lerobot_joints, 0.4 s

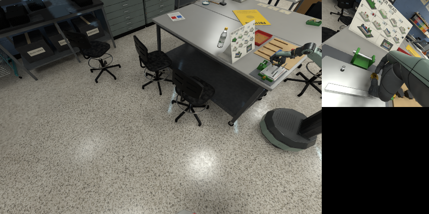R joints -24 18 98 -28 -91 45, 642 157 975, 0 0 -100, 88 -47 0, 9, tips 22 35 129, 24 74 131, 8 53 81, -13 50 72. Torso joints 750. Base. Camera 789 1658 1841, 37 -42 -83, -77 -63 -3
{"j1.pos": -23.8, "j2.pos": 18.0, "j3.pos": 98.0, "j4.pos": -28.1, "j5.pos": -90.6, "j6.pos": 45.0, "grip.pos": 8, "thumb_x.pos": 22.4, "thumb_y.pos": 35.2, "thumb_z.pos": 128.6, "index_x.pos": 23.9, "index_y.pos": 74.0, "index_z.pos": 130.9, "middle_x.pos": 8.3, "middle_y.pos": 53.2, "middle_z.pos": 81.3, "ring_x.pos": -13.4, "ring_y.pos": 49.6, "ring_z.pos": 72.2, "t1.pos": 749.7, "forward.pos": 0.0, "left.pos": 0.0, "turn_left.pos": 0.0}

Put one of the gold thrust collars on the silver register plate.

{"j1.pos": -23.8, "j2.pos": 17.9, "j3.pos": 97.9, "j4.pos": -28.1, "j5.pos": -90.4, "j6.pos": 45.0, "grip.pos": 0, "thumb_x.pos": 22.4, "thumb_y.pos": 38.2, "thumb_z.pos": 127.6, "index_x.pos": 24.7, "index_y.pos": 69.7, "index_z.pos": 129.3, "middle_x.pos": 8.3, "middle_y.pos": 53.2, "middle_z.pos": 79.1, "ring_x.pos": -13.4, "ring_y.pos": 50.9, "ring_z.pos": 69.9, "t1.pos": 749.6, "forward.pos": 0.0, "left.pos": 0.0, "turn_left.pos": 0.0}
